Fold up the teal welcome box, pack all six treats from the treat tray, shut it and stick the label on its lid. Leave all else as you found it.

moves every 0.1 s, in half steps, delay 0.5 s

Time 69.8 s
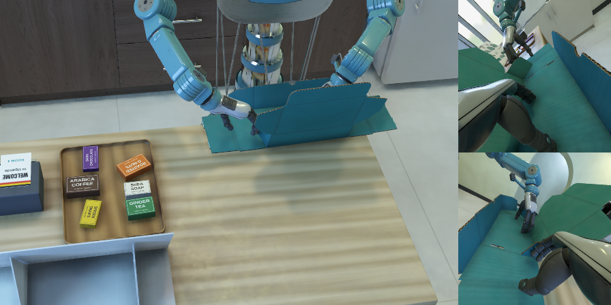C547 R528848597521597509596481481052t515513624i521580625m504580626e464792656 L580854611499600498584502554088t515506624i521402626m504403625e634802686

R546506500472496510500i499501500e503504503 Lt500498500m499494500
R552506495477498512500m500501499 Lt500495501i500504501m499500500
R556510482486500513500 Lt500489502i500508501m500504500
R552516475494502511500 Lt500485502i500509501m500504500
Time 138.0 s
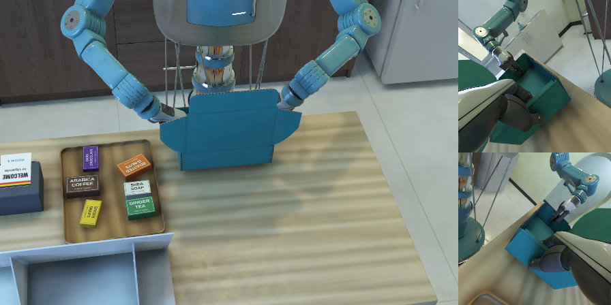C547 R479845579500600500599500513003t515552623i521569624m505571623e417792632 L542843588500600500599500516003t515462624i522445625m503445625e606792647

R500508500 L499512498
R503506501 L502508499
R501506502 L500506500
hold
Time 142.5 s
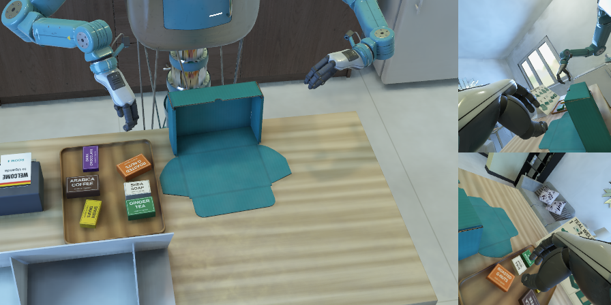C547 R452810564500600500556501417031t516524624i521570626m504570625e382782626 L573807599434570474548567557031t515476624i522430625m504430625e607790693

R500510500e500510500 L500510500e482530495
R500528500e499526498 L499528498e463568490
R500544500e498540496 L499544498e457586486
R499548498e498544495 L499546498e463582486
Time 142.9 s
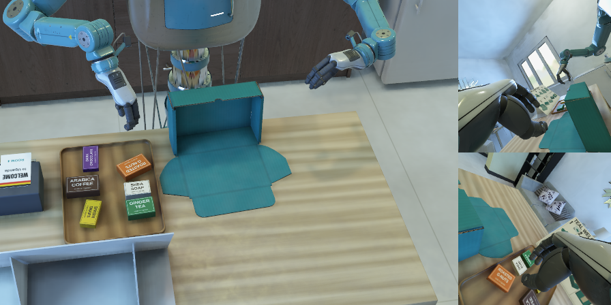C547 R452810564500600500556501417031t516524624i521570626m504570625e383782626 L573807599434570474549567557031t515476624i522430625m504430625e607790693

R500540500e497542493 L500540500e470574487
R500524500e498528495 L501526502e475556487
R500506500 L501508502e481528491
Le489508496
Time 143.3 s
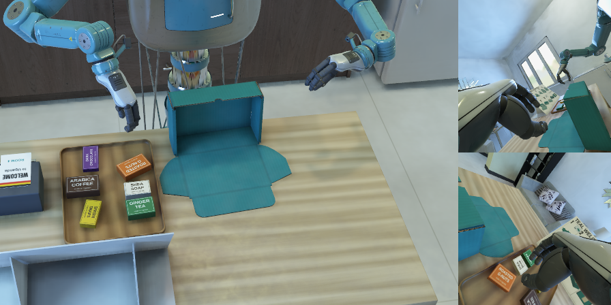C547 R451815564500600501556501417031t516524624i521570626m504570625e382787626 L573811599434570474548567557031t515476624i522430625m504430625e601801691

hold
hold
hold
R518498507509478496500t500497500i500502500m500502500 L473498488512514488500t500503500i500498500m500497500
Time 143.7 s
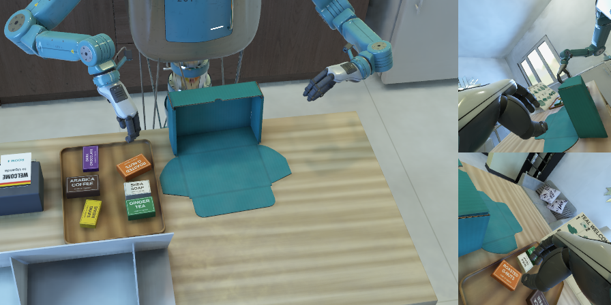C547 R452822564500600501556501417031t516524624i521570626m504570625e382793625 L573818599434570474548567557031t515476624i522430625m504430625e596813689

R539494514516456493500t500495500i500505500m500505500 L445494478522530475500t500505500i500495500m500495500
R547494512520446491500 L433494471528536468500
R549494513521446493500 L433494472528536468500
R548492516521446493500 L434494474528534468500
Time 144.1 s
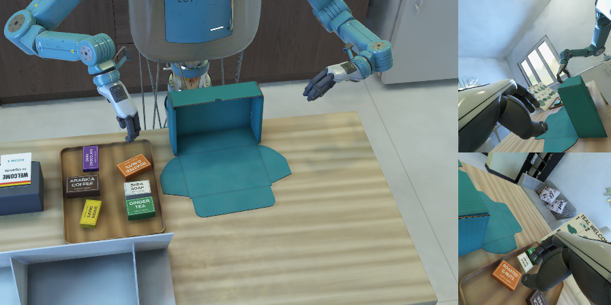C547 R451821564500600500556501417031t516524624i521570626m504570625e382793625 L573818599434570474549567557031t515476624i522430625m504430625e595813688

R550492515522446490500 L433496472528534468500
R551492512522446490500 L433496471528536468500
R551490512520446491500 L433498472528536468500
R551492512521446493500 L435506481526534469500
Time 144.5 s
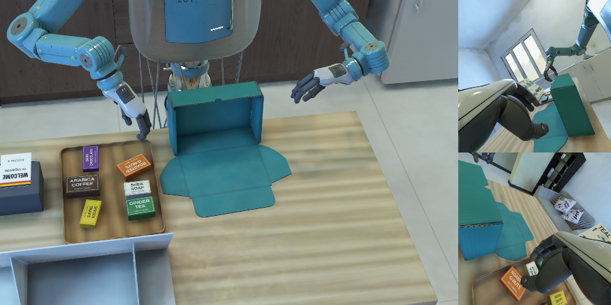C547 R460820568502599514581507442041t515519624i521575626m504575625e388793618 L561817595447585502573544552040t515481624i522425625m504425625e600806672

R549496513521446493500 L439520490523530472500e452464425
R548506516520448491500 L460550509514518483500e476488471
R546522519518452492500 L484572522e497518514
R526550526512468497500 L496554521
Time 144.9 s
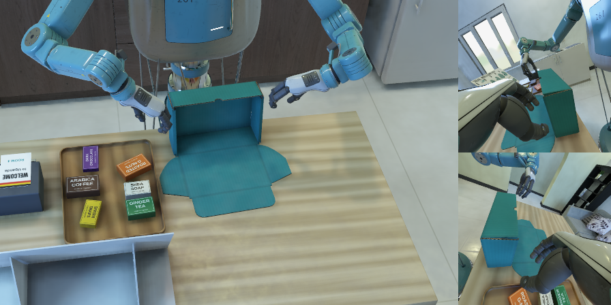C547 R471818571500595530598507479041t515519624i521575626m504575625e401793608 L548817591472591531592515536041t515481624i522425625m504425625e593798649

R504570529504486500500 L500520509
R493552518
R494520507
hold
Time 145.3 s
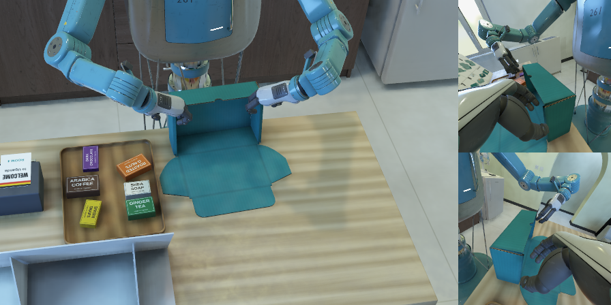C547 R481819575491590542598501518041t515519624i521575626m504575625e418791600 L539826592490589544597499523041t515481624i522425625m504425625e587795641

hold
hold
R499524513 L496526511
R499548527499500498500 L494552520
